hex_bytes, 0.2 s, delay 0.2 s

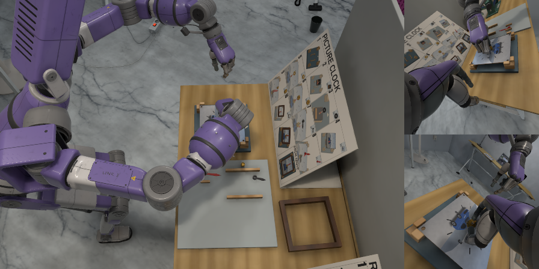R 35 1007 629, 0 100 -2, -19 1 98, 8, tips 17 30 106, 18 63 108, 6 43 74, -10 40 66. L 32 966 820, 0 100 -1, -64 1 77, 16, tips 15 -25 125, 15 -68 125, 6 -43 74, -10 -41 66. Base. Camera 1043, -3 86 50, 100 4 0

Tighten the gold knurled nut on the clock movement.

8017F5803806800BC8FFF8068147F88017F17F68008007DD8008017DF800800800800800800D6D800800800800800800800800800800800800800800800
